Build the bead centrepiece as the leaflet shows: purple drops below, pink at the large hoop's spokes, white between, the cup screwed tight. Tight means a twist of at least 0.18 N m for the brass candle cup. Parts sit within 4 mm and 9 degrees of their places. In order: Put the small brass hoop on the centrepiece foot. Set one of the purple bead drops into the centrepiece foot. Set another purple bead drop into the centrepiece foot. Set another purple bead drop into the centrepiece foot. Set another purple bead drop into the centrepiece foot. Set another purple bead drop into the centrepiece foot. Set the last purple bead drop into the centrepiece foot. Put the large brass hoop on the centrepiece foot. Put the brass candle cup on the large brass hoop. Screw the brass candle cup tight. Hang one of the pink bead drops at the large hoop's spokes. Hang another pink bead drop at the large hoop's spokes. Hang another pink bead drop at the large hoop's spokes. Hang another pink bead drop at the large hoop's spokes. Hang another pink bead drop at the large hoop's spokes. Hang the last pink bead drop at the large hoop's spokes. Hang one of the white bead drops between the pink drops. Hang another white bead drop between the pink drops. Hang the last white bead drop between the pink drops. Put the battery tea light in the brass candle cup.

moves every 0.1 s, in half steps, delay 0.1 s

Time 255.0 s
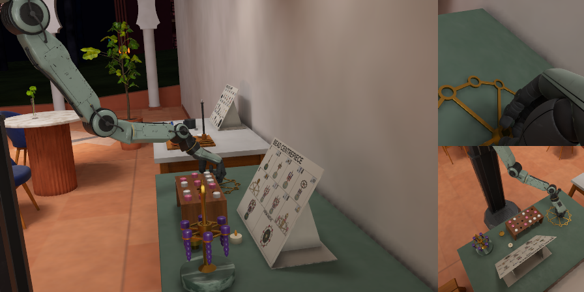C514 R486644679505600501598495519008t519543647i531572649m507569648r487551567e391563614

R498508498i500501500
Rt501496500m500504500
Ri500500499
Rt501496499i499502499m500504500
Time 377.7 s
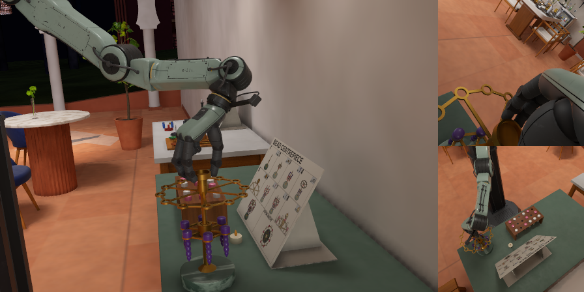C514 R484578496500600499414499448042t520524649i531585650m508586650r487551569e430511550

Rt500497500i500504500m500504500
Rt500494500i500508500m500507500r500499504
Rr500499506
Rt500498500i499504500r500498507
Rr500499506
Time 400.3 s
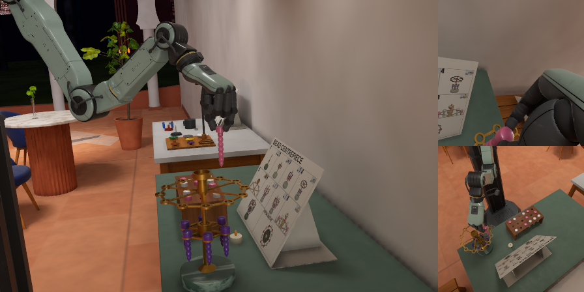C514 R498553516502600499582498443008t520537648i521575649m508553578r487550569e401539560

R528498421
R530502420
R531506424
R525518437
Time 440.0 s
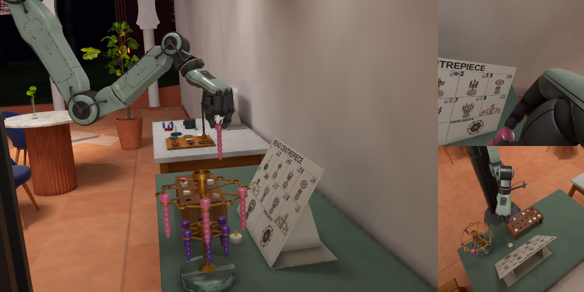C514 R497558553502600499582497443007t519537648i521575649m508553578r487551569e395545577

R519482418t502505499i500496499
R519488416
R519494414
R519502414
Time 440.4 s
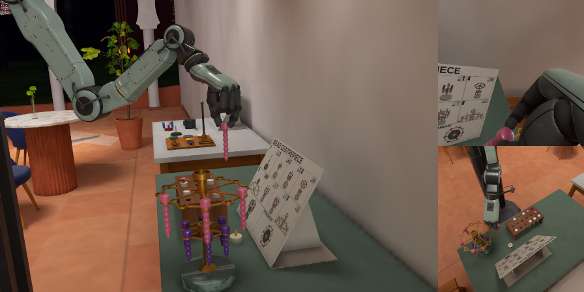C514 R501554534502600499582498443007t520537648i521575649m508553578r487551569e401541569

R519508416
R515514429
R512518446
R505520469
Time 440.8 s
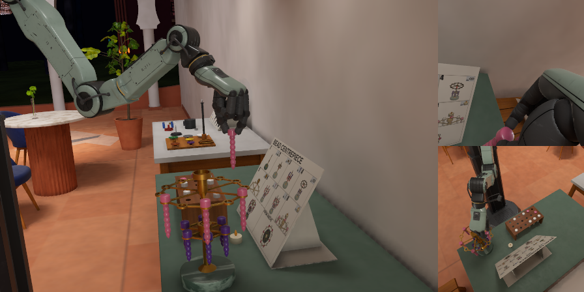C514 R505556516502600499582498443007t521537648i521575649m508553578r487551569e405537560

R500518490
R500512500
Rt500504499i501495499
hold
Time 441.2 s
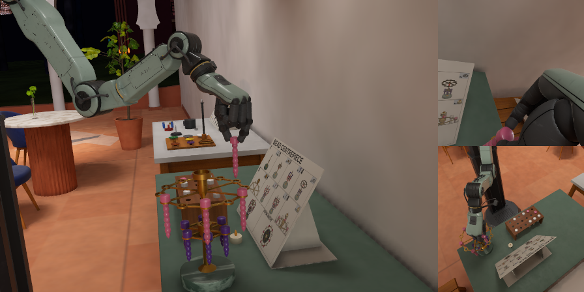C514 R506559512502600499582497443007t521537648i521575649m508553578r487551569e405537559

hold
R500504500
R498508502
R498516502
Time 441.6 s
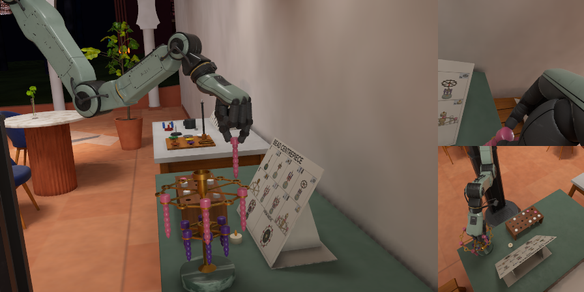C514 R506560512502600499582497443007t520537648i521575650m508553578r487551569e405537559

R500524502
R500532500
R500536500
R498536500
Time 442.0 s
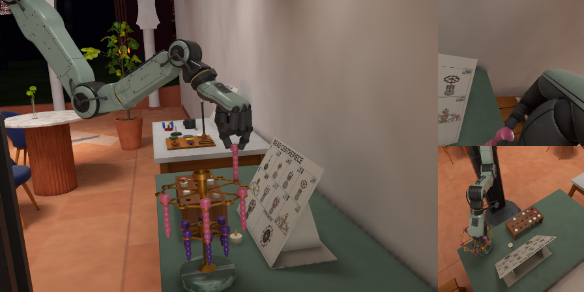C514 R506565512502600499582497443007t520537648i521575650m508553578r487551569e403538560

R498536500
R500536500
R500536502
R500538502
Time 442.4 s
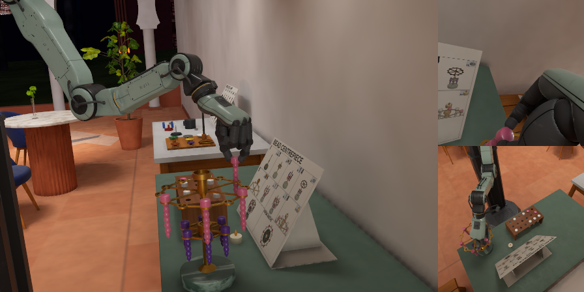C514 R506573512502600499582497443007t520537648i521575650m508553578r487551569e401539560

R500538502
R498532500
R498528500
R498518500
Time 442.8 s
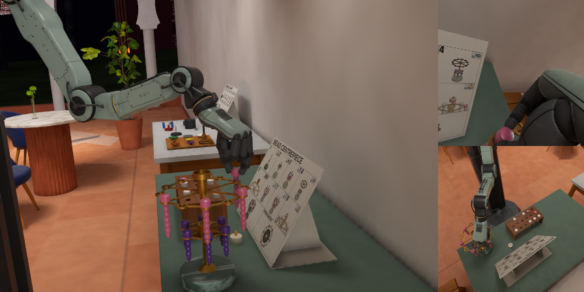C514 R506582512502600499582497443007t520537648i521575650m508553578r487551569e400540561

R500510500
R500504500
hold
hold
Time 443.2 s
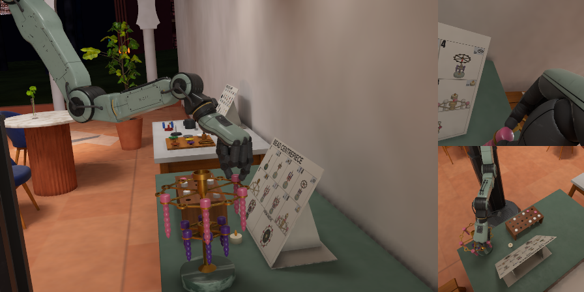C514 R506585512502600499582497443007t520537648i521575650m508553578r487551569e399541562

Rt499502500i500497500
Rt501500500i500499500
Rt500499500i500501500
hold
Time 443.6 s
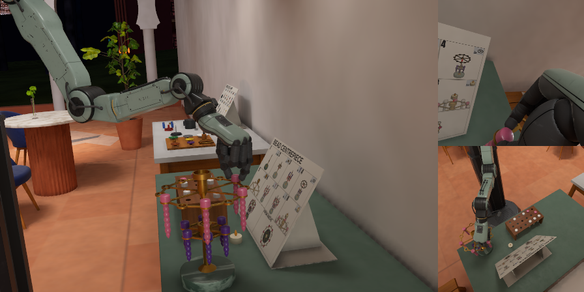C514 R506585512502600499582497443008t520537649i521575650m508553578r487551569e399541562

Rt500499500i500501500
Ri500502500
Rt500495500i499505500m500500501r500500501
Rt500494500i499506500m500501504r500499505
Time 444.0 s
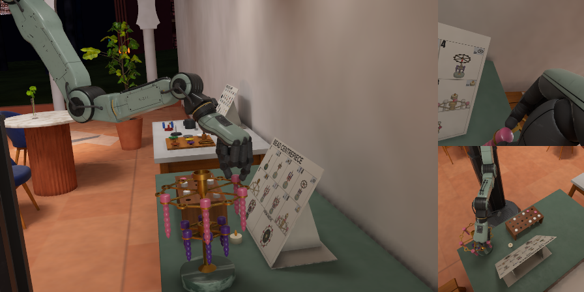C514 R506584512502600499582497443010t520535648i521577650m508553578r487551569e399541562

Rm500501505r500498507
Rt499497500m500501505r500499507
Ri499501500m500500503r500499505
Rm500498505r500500503
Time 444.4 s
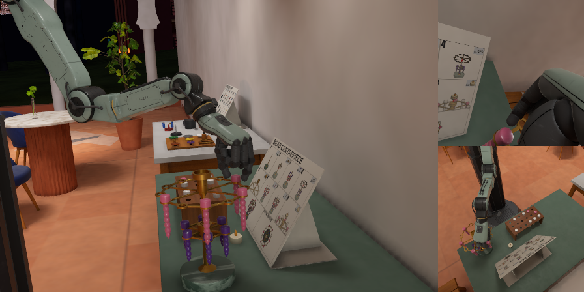C514 R506584512502600499582497443020t520530648i520583650m508554583r487549576e399541562

Rm500498505r500500502
hold
Rm499500502
hold
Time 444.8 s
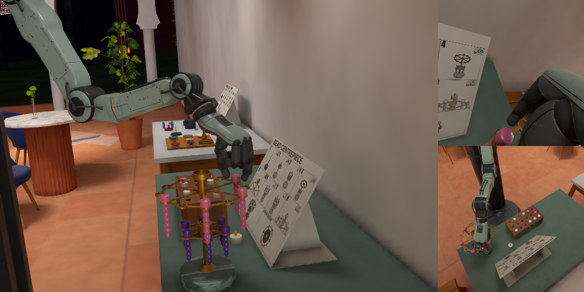C514 R506584512502600499582497443020t519529648i520584650m508552589r487549579e399541562

hold
R500492502t500499500i500501500
R498480502
R497462507
R494452515
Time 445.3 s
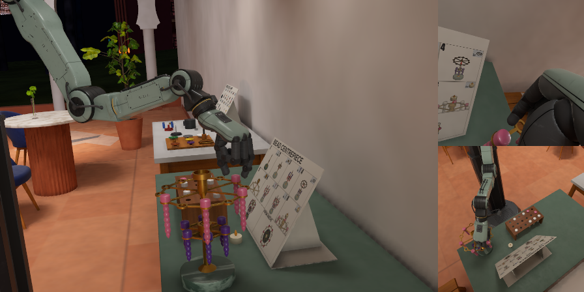C514 R506581513503600499582497443021t519528648i520584650m508552589r487549579e399541562

R486462539
R473480563
R467494574
R467500576
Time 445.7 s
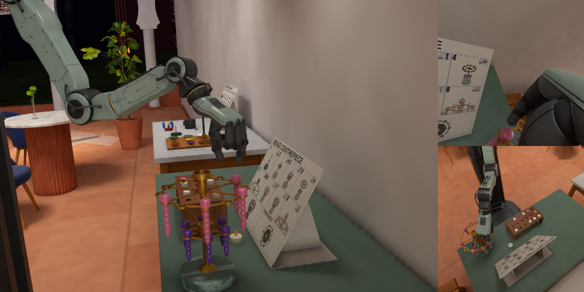C514 R502574523503600498582496443021t519528648i520585650m508552589r487549579e396543565

R465506574
R463508575
R463510575
R465512576
